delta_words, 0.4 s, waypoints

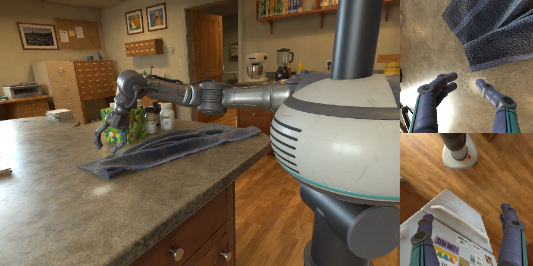R 498 98 451, 0 100 0, -13 0 99, 83, tips 0 -50 96, 8 49 97, -8 49 97. L -243 196 573, -47 88 -7, 87 47 10, 24, tips 0 18 96, 8 -17 96, -8 -17 97. Camera 1197, -1 28 96, 100 5 0

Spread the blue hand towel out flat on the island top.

R right 0 L down 11 near 3 tipnear 13 cw 27 tipleft 2 close 1t500500500i500501500m500501500
